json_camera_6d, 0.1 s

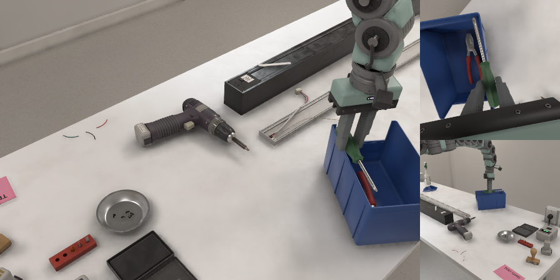R 274 3 864, 0 71 71, -98 13 -13, 25. Base. Camera 747, 1 -74 -68
{"arm": {"position": [0.274, 0.003, 0.864], "rotation": [0.187, 0.692, -0.697, -0.982, 0.134, -0.130], "gripper": 0.025}, "base": [0.000, 0.000, 0.000]}

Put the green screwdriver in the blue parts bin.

{"arm": {"position": [0.325, -0.008, 0.879], "rotation": [0.136, 0.672, -0.728, -0.990, 0.115, -0.079], "gripper": 0.001}, "base": [0.000, 0.000, 0.000]}
